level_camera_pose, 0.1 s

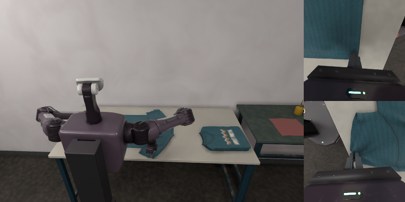R -29 1107 1088, 0 100 1, 32 -1 95, 5. L -495 1105 1217, 0 100 2, -7 2 -100, 0. Base. Camera 1123, -1 50 87, 100 3 0
R493777522500600501532499595005 L376776554500600502493502400000 B500500500

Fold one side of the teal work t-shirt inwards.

R493777522500600500532500595007 L376776554500600503493503400003
